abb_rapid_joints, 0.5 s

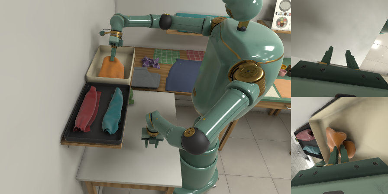R joints 85 24 -74 51 -104 91 -2, 620 -137 399, 10 53 -84, -1 -85 -53, 9. L joints 67 46 -107 102 83 -72 -5, 368 235 113, 0 0 -100, -100 0 0, 41. Torso joints 498. Base. Camera 423 851 1028, -1 -74 -68, -100 -4 5
T_ROB_R: MoveAbsJ [85.0,24.1,-74.5,51.0,-103.6,91.4,-1.6], vmax, fine, tool0;
T_ROB_R: g_MoveTo 9.0;
T_ROB_L: MoveAbsJ [66.7,46.4,-106.6,101.8,83.2,-71.9,-4.8], vmax, fine, tool0;
T_ROB_L: g_MoveTo 40.5;
Set_torso [497.8];
Set_base [0.0,0.0,0.0];

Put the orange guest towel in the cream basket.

T_ROB_R: MoveAbsJ [82.8,25.6,-72.6,51.0,-101.6,90.0,-3.5], vmax, fine, tool0;
T_ROB_R: g_MoveTo 6.8;
T_ROB_L: MoveAbsJ [66.7,46.4,-106.6,101.8,83.1,-71.9,-4.8], vmax, fine, tool0;
Set_base [0.2,0.0,0.0];
